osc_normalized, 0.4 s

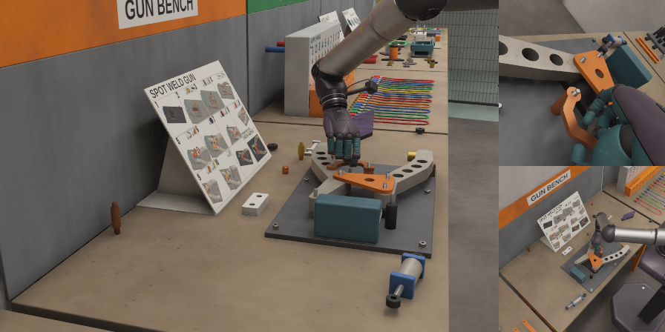R 488 105 58, -3 4 -100, -47 88 5, 15, tips 17 26 106, 17 68 108, 6 43 74, -10 40 66, -22 40 58. Base. Camera 293 1368 487, 31 -90 -32, -95 -32 -1

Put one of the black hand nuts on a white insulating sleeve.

[0.001, 0.000, 0.175, 0.000, 0.000, 0.000, 0.70, 0.000, 0.000, 0.000, 0.000, 0.000, 0.000, 0.000, 0.000, 0.000, 0.000, 0.000, 0.000, 0.000, 0.000, 0.000, 0.000, 0.000, 0.000]
